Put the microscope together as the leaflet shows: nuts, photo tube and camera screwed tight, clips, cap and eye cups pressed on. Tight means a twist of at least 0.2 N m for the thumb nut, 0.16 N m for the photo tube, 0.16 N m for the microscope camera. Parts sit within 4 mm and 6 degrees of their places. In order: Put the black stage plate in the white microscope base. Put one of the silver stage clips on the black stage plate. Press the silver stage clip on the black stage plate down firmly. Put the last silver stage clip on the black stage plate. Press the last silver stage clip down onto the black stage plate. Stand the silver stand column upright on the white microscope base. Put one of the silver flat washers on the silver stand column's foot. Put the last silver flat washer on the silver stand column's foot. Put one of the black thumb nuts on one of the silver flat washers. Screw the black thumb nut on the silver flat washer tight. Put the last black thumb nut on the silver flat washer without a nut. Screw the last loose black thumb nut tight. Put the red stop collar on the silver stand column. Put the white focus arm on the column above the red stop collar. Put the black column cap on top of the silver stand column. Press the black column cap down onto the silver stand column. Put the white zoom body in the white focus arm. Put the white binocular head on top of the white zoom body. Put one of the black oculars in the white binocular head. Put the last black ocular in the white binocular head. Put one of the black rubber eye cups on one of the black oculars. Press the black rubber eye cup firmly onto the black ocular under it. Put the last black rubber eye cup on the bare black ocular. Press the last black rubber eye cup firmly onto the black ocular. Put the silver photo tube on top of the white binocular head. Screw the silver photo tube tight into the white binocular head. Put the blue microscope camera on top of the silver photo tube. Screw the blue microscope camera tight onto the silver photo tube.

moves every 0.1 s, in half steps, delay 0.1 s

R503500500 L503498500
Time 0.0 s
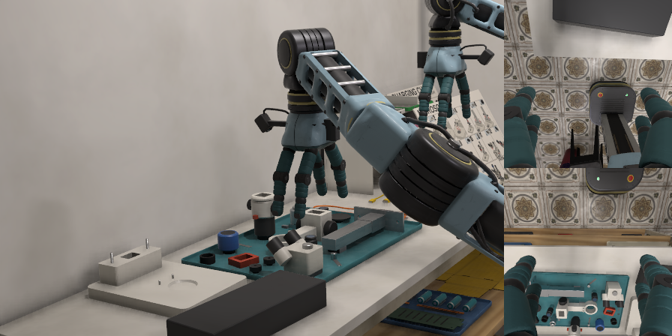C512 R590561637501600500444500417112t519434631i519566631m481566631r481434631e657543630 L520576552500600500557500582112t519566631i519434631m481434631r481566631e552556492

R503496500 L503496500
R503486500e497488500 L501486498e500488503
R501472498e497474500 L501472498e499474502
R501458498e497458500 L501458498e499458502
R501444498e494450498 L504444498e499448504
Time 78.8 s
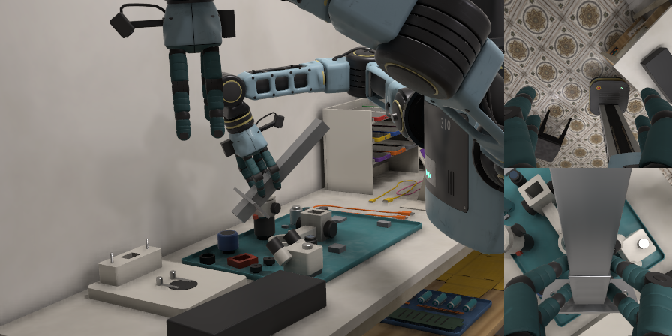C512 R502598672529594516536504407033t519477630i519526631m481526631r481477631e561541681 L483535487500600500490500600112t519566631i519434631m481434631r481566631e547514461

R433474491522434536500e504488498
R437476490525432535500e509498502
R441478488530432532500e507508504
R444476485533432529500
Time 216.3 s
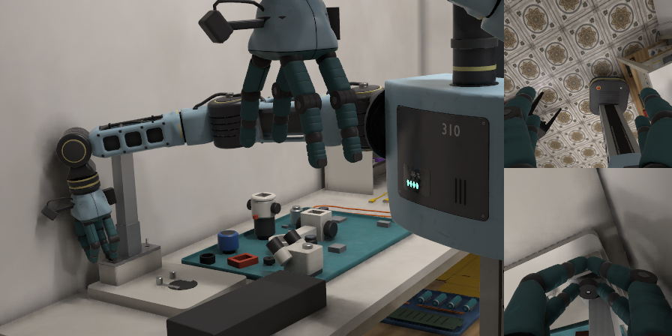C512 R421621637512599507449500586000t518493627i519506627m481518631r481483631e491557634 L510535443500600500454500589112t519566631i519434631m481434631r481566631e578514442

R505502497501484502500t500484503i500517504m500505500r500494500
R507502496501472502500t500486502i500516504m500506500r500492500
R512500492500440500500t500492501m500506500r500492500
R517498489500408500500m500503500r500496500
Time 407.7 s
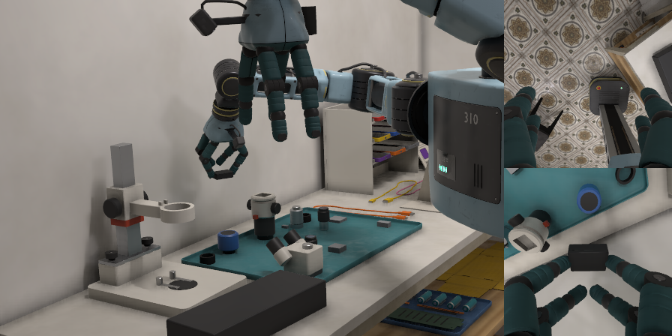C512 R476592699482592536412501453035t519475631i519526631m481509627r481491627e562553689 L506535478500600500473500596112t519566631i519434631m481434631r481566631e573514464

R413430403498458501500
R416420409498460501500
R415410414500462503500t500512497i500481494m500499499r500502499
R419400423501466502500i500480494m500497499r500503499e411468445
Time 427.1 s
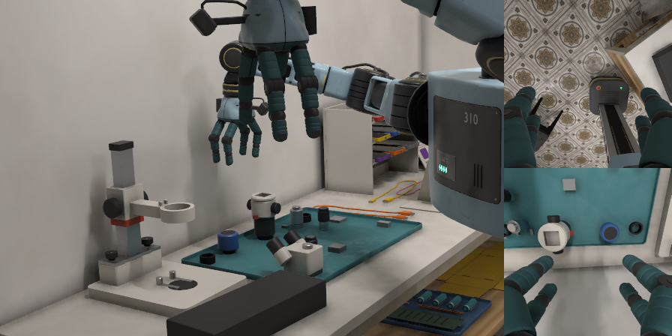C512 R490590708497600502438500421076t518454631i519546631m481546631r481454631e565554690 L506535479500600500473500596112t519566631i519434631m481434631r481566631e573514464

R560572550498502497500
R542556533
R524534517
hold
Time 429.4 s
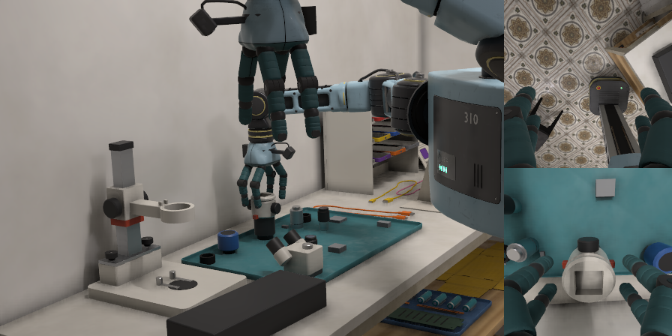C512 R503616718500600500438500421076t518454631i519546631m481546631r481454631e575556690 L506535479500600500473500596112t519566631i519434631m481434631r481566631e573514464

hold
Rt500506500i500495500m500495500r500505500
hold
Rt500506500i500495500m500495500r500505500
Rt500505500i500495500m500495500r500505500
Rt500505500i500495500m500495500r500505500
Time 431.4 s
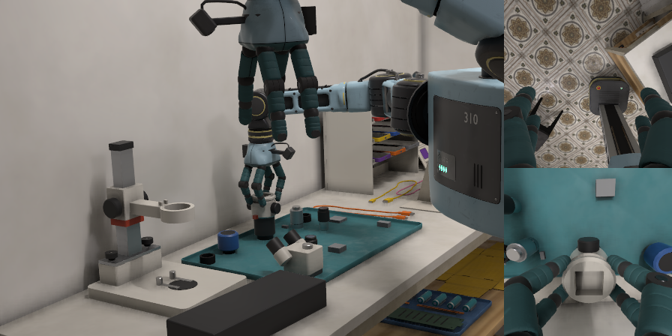C512 R503616718500600500438500421038t519474630i519528631m481530631r481472631e575556690 L506535479500600500473500596112t519566631i519434631m481434631r481566631e573514464

R502480499t499526490
R502462499
R502450499e497502500
R503448498e497504500
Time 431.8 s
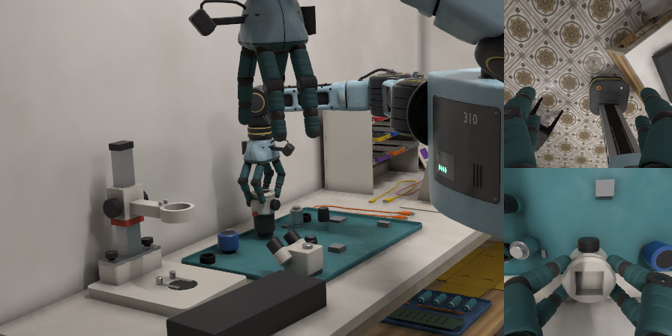C512 R503613718500600500438500421038t519474630i519528631m481530631r481472631e575556690 L506535479500600500473500596112t519566631i519434631m481434631r481566631e573514464

R503458498
hold
hold
hold
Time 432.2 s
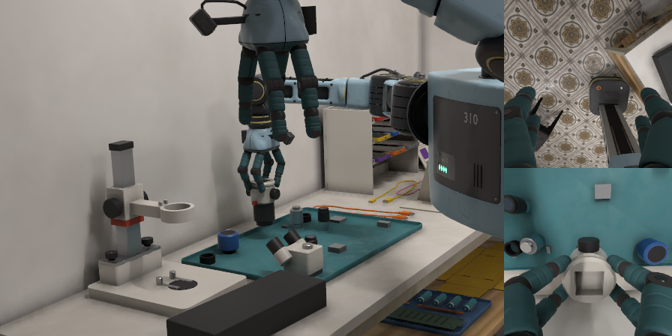C512 R503608718500600500438500421038t519474630i519528631m481530631r481472631e575556690 L506535479500600500473500596112t519566631i519434631m481434631r481566631e573514464

hold
R497482480
R491470459500496500500
R478458430500484500500
R469454405500470500500
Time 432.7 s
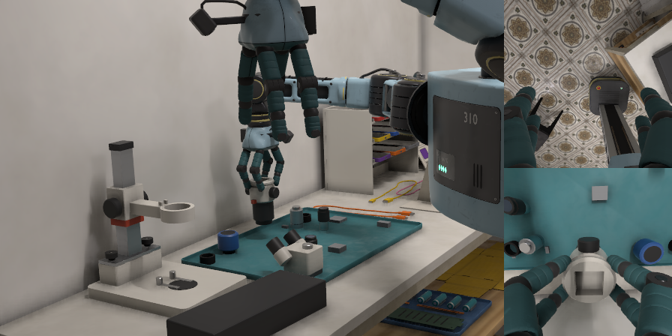C512 R502606716501600500439500421038t519474630i519528631m481530631r481472631e575556690 L506535479500600500473500596112t519566631i519434631m481434631r481566631e573514464

R463458384500454500500
R461464370500440500500
R460474361498428501500
R458478355498420501500
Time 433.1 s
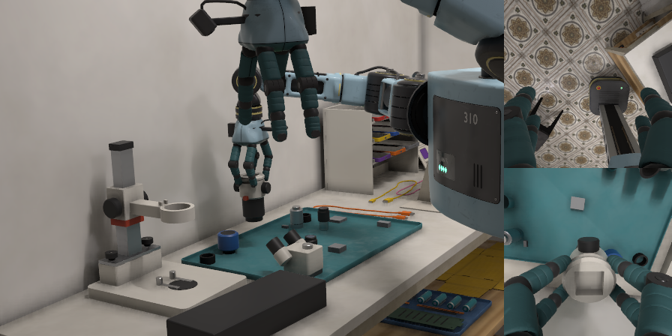C512 R496600698501600501458501409038t519475630i519528631m481530631r481472631e572555690 L506535478500600500473500596112t519566631i519434631m481434631r481566631e573514464

R456478357497414500500
R454470361499410498500
R455450368497408500500
R455430375498408501500
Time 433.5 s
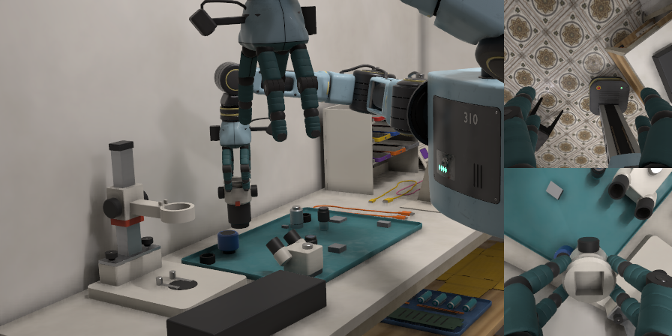C512 R488597675501600501504501400038t519475630i519528631m481530631r481472631e563554689 L506535479500600500473500596112t519566631i519434631m481434631r481566631e573514464

R456408392498412501500
R455394408498416501500
R454384419498422501500
R452382423498430501500e408460445
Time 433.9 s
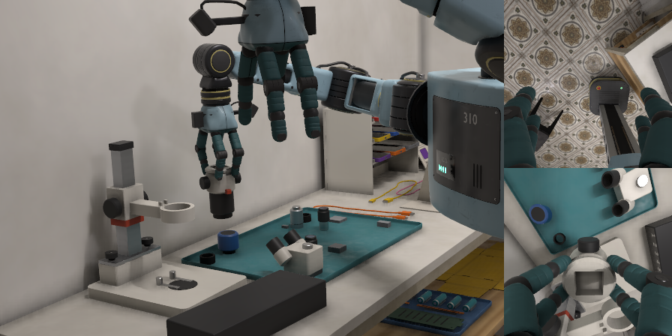C512 R480583657500600500553500415037t519475630i519528631m481530631r481472631e548551685 L506535478500600500473500596112t519566631i519434631m481434631r481566631e573514464

R446392418500442500500e410444434
R439408413501456502500e416438426
R436446413501474502500e426448426
R439484419
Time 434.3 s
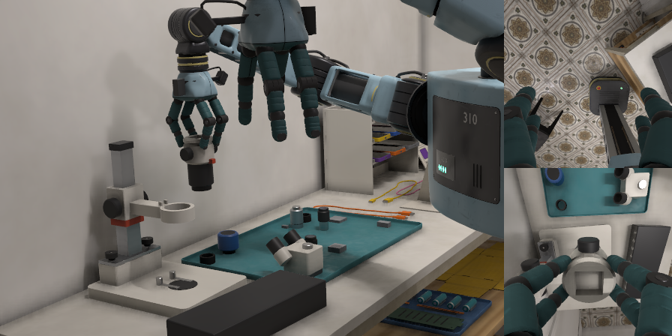C512 R471566643501600500580499440037t519475630i519528631m481530631r481472631e533543675 L506535479500600500473500596112t519566631i519434631m481434631r481566631e573514464

R453518440
R472532464
R488528484
hold
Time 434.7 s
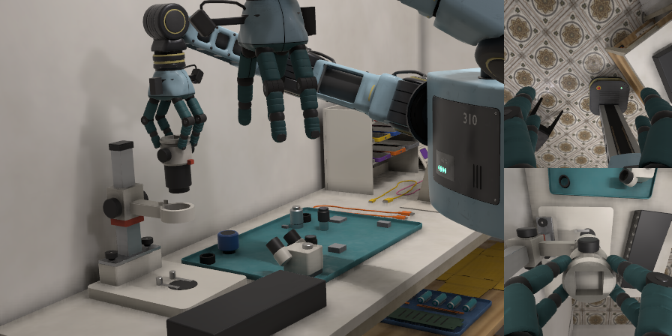C512 R462566632501600500583499444037t519475630i519528631m481530631r481472631e525540666 L506535478500600500473500596112t519566631i519434631m481434631r481566631e573514464

hold
hold
hold
hold
R504496499t499525490i501459479m501458480r501540480
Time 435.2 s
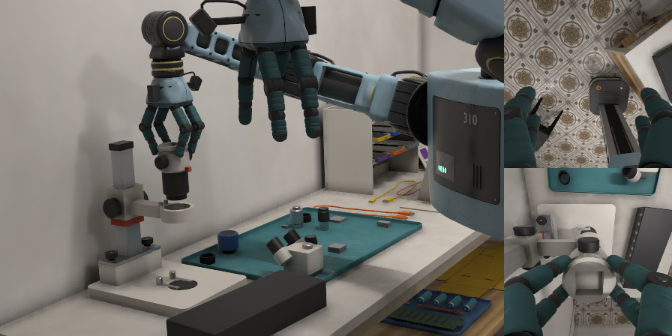C512 R461568632500600500583500444037t519475630i519528631m481530631r481472631e524541666 L506535478500600500473500596112t519566631i519434631m481434631r481566631e573514464

hold
Ri501459479m501458480r501540480
Ri501459479m501458480r501540480
R504496499i501459479m501458480r501540480
Ri501459479m501458480r501540480
Ri501459479m501458480r501540480
Ri501459479m501458480r501540480
R505498496i501459479m501458480r501540480
R504504492500502503500i501459479m501458480r501540480
R504508489i502459480m502458480r502540481
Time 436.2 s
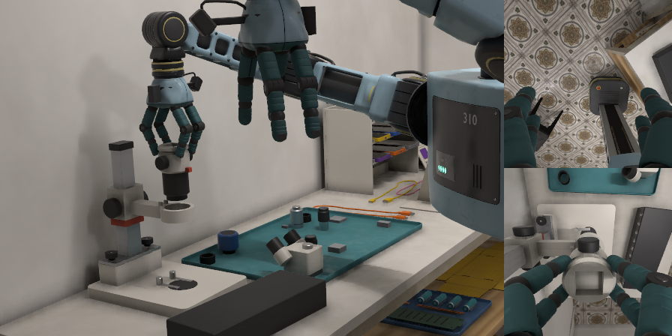C512 R461569632500600500583500444037t519475630i519528631m481530631r481472631e525541666 L506535478500600500473500596112t519566631i519434631m481434631r481566631e573514464

R504510492t499525491i502459480m502458480r502540481
R503508495i502459480m502458480r502540481
R503504498i502459479m502458480r502540480
Ri502459479m502458480r502540480
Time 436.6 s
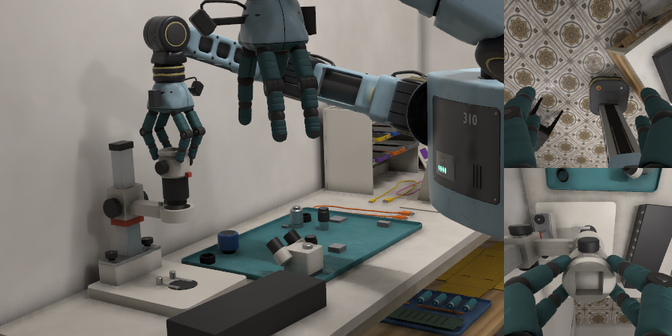C512 R461571631499600500582501443037t519475630i519528631m481530631r481472631e525542667 L506535478500600500473500596112t519566631i519434631m481434631r481566631e573514464

Ri502459480m502458480r502540481
Ri502459480m502458480r502540481
Ri502459480m502458480r502540481
Ri502459480m502458480r502540481
R504498499500502500500i502459480m502458480r502540481
R506502498i502459479m502458480r502540480
R506504498502502499500i502459479m502458480r502540480
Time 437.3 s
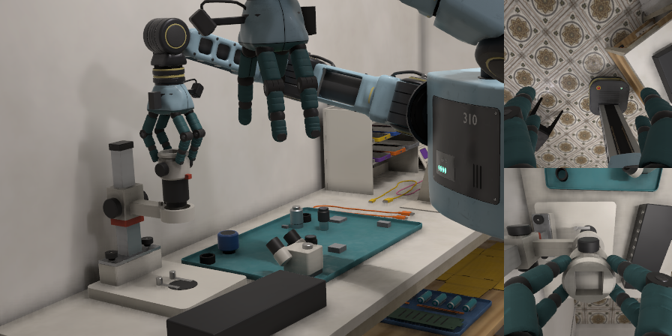C512 R461572631499600500582500443037t519475630i519528631m481530631r481472631e525542667 L506535478500600500473500596112t519566631i519434631m481434631r481566631e573514464

R504506499i502459479m502458480r502540480
R503508498i502459480m502458480r502540481
R503508498i502459480m502458480r502540481
Ri502459479m502458480r502540480
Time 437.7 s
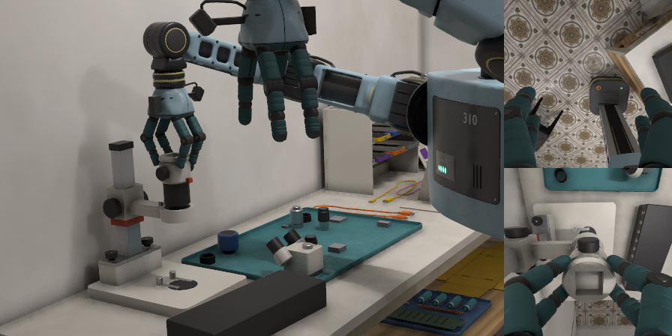C512 R461574631500600500582500442037t519475630i519528631m481530631r481472631e525542667 L506535478500600500473500596112t519566631i519434631m481434631r481566631e573514464

Ri502459479m502458480r502540480
Ri502459479m502458480r502540480
Ri502459479m502458480r502540480
Ri502459479m502458480r502540480
Ri502459479m502458480r502540480
R503504498i502459479m502458480r502540480
R502520499498500501500i502459479m502458480r502540480
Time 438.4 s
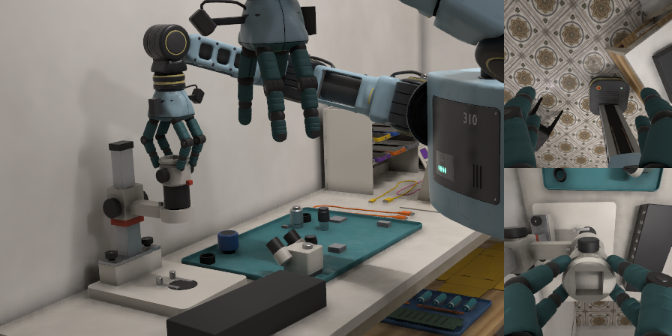C512 R462575630500600500582500442037t519475630i519528631m481530631r481472631e525543667 L506535478500600500473500596112t519566631i519434631m481434631r481566631e573514464

R503536500i502459479m502458480r502540480
R503544500i502459480m502458480r502541480
R504536499i502459480m502458480r502540480
Ri502459480m502458480r502540480
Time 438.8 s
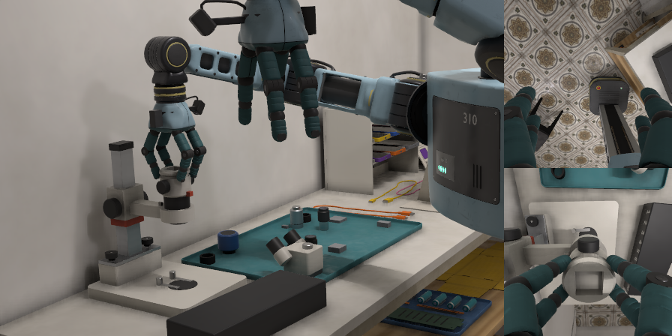C512 R461581631500600500582500442037t519475630i519528631m481530631r481472631e526545668 L506535479500600500473500596112t519566631i519434631m481434631r481566631e573514464

Ri503459480m503458480r503540480
Ri503459480m503458480r503541480
Ri503459479m503458479r503541480
Ri503459479m503458479r503541480
R503496498i503459480m503458480r503541480
R504504499499498498500i503459480m503458480r503541480
R504512499i503459480m503458480r503541480
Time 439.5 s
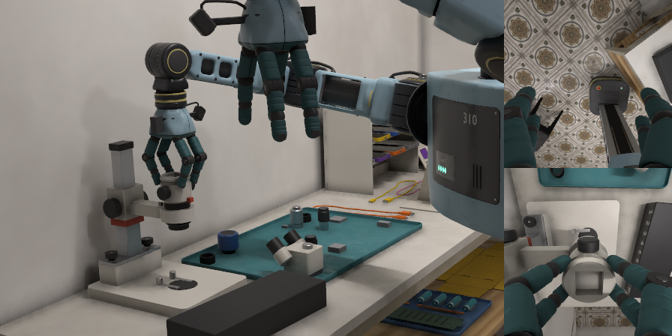C512 R461583631500600500582500442037t519475630i519528631m481530631r481472631e526546669 L506535479500600500473500596112t519566631i519434631m481434631r481566631e573514464

R504518499i503459479m503458479r503541480
R504518499i503459479m503458479r503541480
Ri503459479m503458479r503541480
Rt498525491i503459480m503458480r503541480
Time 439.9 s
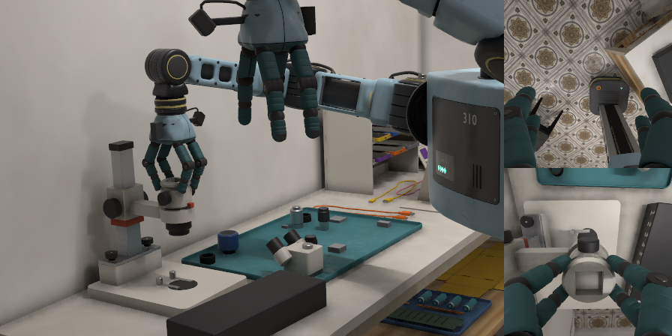C512 R461586631500600499582500443037t519475630i519528631m481530631r481472631e526547669 L506535479500600500473500596112t519566631i519434631m481434631r481566631e573514464

Ri503459480m503458480r503541480
Ri503459480m503458480r503541480
Ri503459479m503458479r503541480
Ri503459479m503458479r503541480
R504504499t499513497i502478493m502477493r502522493
Rt500501500i500500501m500500501r500501500
Rt500498500i500502500m500502500r500498500
Rt500496500i500504500m500504500r500497500
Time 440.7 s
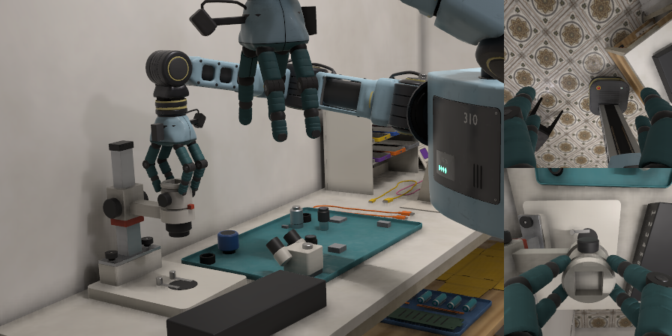C512 R462586631500600499582500443039t519473630i519528631m481530631r481471631e527547670 L506535478500600500473500596112t519566631i519434631m481434631r481566631e573514464

Rt500489500i500510499m500510499r500491500
Rt499482500i500516499m500516499r500485500
Rt499486500i500512500m500510500
Rt500494500r500493500
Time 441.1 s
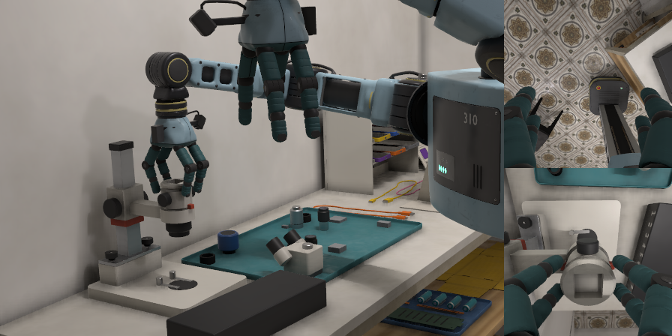C512 R462587631500600499582499443059t519462631i519537631m481540631r481462631e527547670 L506535478500600500473500596112t519566631i519434631m481434631r481566631e573514464

Rr500499500
hold
Rm500499500
hold
R503496498
R502496499
R502486499
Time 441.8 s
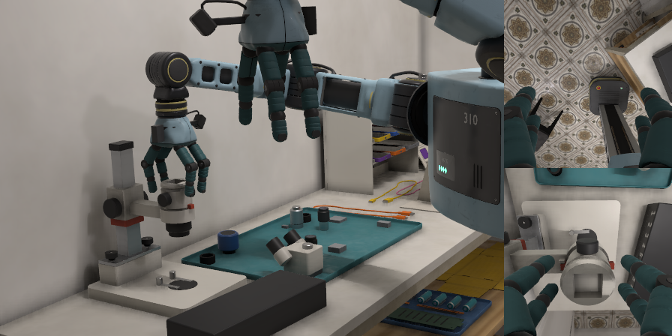C512 R462587631500600499582499443072t519456631i519544631m481544631r481456631e527547670 L506535478500600500473500596112t519566631i519434631m481434631r481566631e573514464

R502470499
R503456498e497480492
R503452498
R503460498
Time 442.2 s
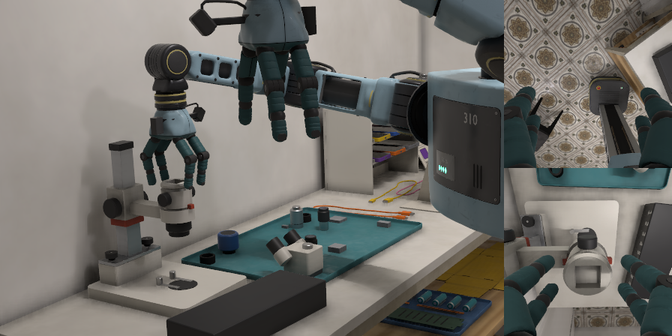C512 R462582631500600499582499443072t519456631i519544631m481544631r481456631e526546669 L506535478500600500473500596112t519566631i519434631m481434631r481566631e573514464

R502476499
hold
R502496499
hold
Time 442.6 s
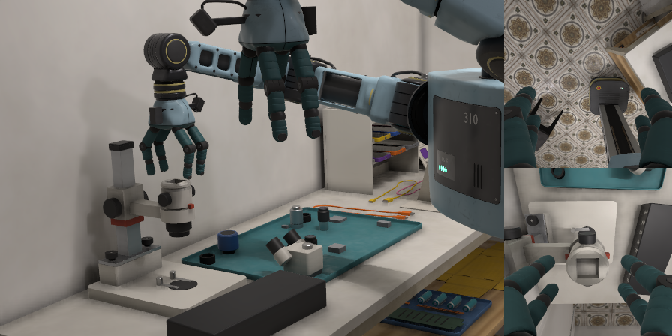C512 R461578631500600499582499443072t519456631i519544631m481544631r481456631e526544668 L506535478500600500473500596112t519566631i519434631m481434631r481566631e573514464

hold
R522488506498514501500t500489500i500511500m500511500r500489500
R541482511498532501500t500483500i500517500m500517500r500483500
R562484517498560504500
R574494520497584505500
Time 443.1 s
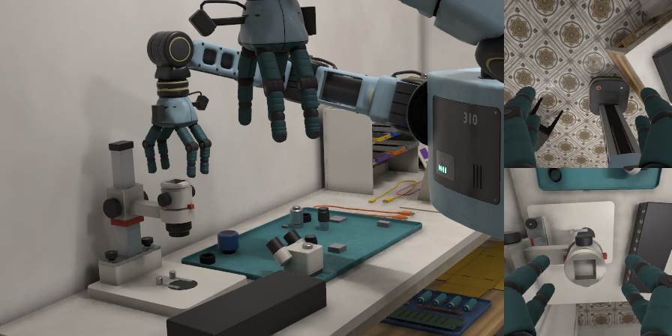C512 R464577631500600499578499438090t519446631i519552631m481552631r481448631e527544670 L506535478500600500473500596112t519566631i519434631m481434631r481566631e573514464

R579506519497602505500
R579516517497612505500
R574528513497616505500
R571536510498616507500
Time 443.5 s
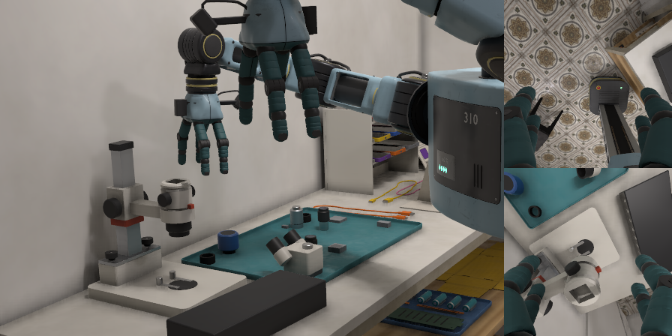C512 R476577634495600499536501407106t519439631i519561631m481561631r481439631e537547678 L506535478500600500473500596112t519566631i519434631m481434631r481566631e573514464

R566540507499616506500
R562544505501616507500
R558546503502616506500
R554546501502614506500
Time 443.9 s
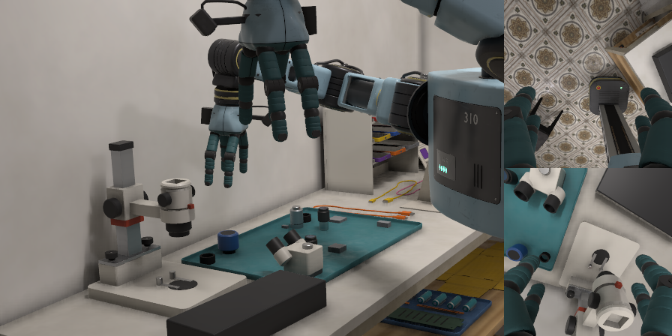C512 R486584636490599503470500405106t519439631i519561631m481561631r481439631e546550684 L506535478500600500473500596112t519566631i519434631m481434631r481566631e573514464

R548548500504614505500
R544548501505614503500
R541548503507616502500
R538546506507616502500
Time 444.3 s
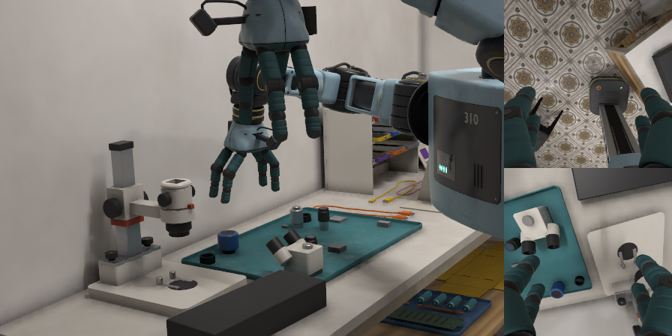C512 R494592636492599512418500443106t519439631i519561631m481561631r481439631e550552685 L506535478500600500473500596112t519566631i519434631m481434631r481566631e573514464

R536544507508616501500
R533540510508614501500
R531536511509614498500
R530532515508614497500
